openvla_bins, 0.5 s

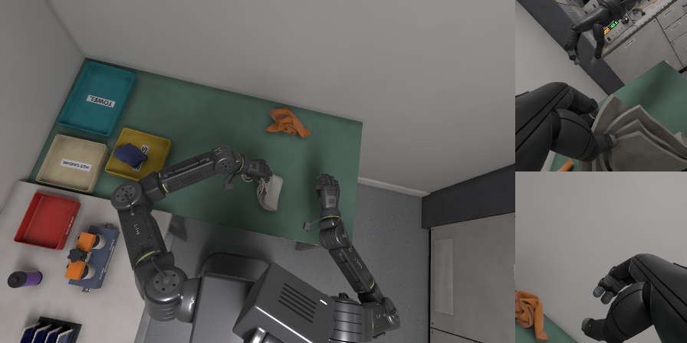R 216 39 1028, -11 -46 88, 10 -89 -45, 26, tips 13 20 104, 18 59 105, 4 59 105, -11 59 102, -23 61 92. L 17 28 1054, 18 34 92, -98 6 17, 3, tips 14 -33 104, 21 -50 106, 4 -48 105, -11 -43 103, -23 -43 92. Base. Camera 1213, 11 -30 -95

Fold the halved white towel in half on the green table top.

128 128 128 128 128 128 83 128 128 128 128 128 128 128 128 128 128 128 128 128 128 128 142 105 96 129 120 101 0 128 128 128 128 128 128 128 128 128 128 128 128 128 128 128 128 128 128
